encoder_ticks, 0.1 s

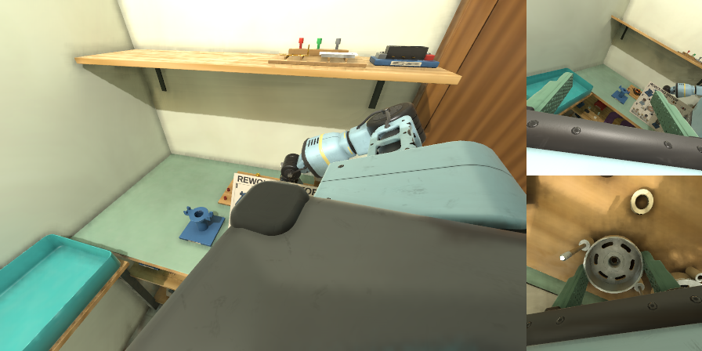R joints 73 96 -99 100 -105 44 52, 286 -616 35, 14 -11 -98, -63 -78 0, 73. L joints 3 43 65 137 -56 75 -7, 274 349 470, 62 -78 -7, -75 -62 21, 110. Torso joints 494. Base. Head -61 39. Camera 86 -75 630, 38 -68 -63, -87 -49 0
2877,3138,924,3188,853,2553,2634,73,2088,2535,2787,3611,1415,2903,1971,110,494,0,0,2048,1355,2489

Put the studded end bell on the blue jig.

2881,3147,932,3198,856,2565,2631,63,2088,2535,2787,3611,1416,2903,1971,110,494,0,0,2048,1355,2489
